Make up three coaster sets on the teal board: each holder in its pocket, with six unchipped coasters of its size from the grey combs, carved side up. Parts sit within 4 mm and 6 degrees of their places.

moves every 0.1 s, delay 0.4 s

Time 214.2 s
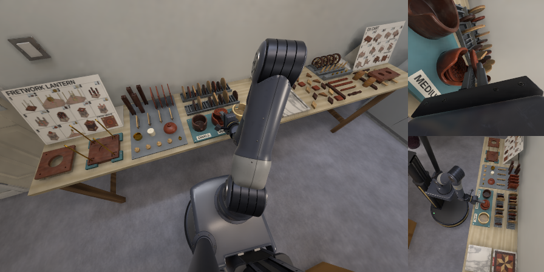C558 R526647382470531590490405529008e544545327 E488557

R500505499
R501505499
R501505500
R500505500
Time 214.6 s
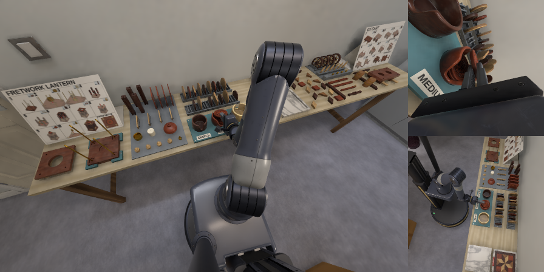C558 R526650381470531590490405529008e544547330 E488557

R500505499
R500505499
R500505500
R500504500
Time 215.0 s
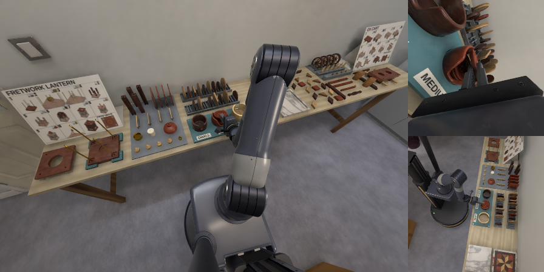C558 R526652381470531590490405529008e545549332 E488557

R500503500
R501503500
R500503499
R500502499
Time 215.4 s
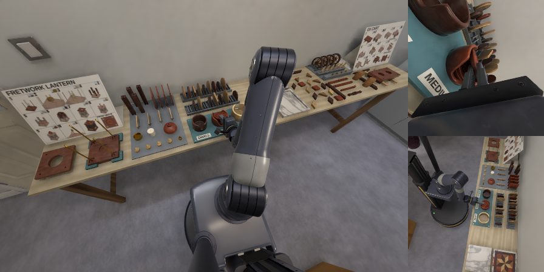C558 R526655381470531590490405529008e545552334 E488557

hold
hold
R501500499500500500515
R500500499500500500507
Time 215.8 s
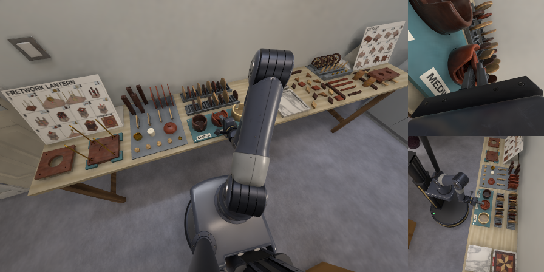C558 R526656381470530590490405529008e545554336 E488557

R500500500
hold
hold
hold
